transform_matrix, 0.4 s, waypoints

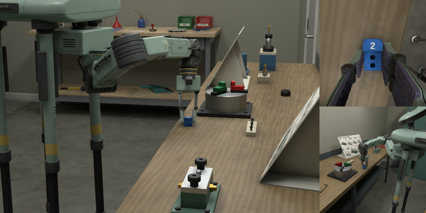R 541 77 25, 11 -25 -96, -91 -42 0, 28. Base. Camera 1251 -1548 492, -44 87 -23, 89 45 -1
matrix: 0.403 -0.908 0.114 0.541 -0.872 -0.419 -0.252 0.077 0.276 0.002 -0.961 0.025; gripper: 0.028
base: 0.000 0.000 0.000

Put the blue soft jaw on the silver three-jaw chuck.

matrix: 0.412 -0.904 0.117 0.541 -0.875 -0.428 -0.226 0.088 0.255 -0.010 -0.967 0.077; gripper: 0.000
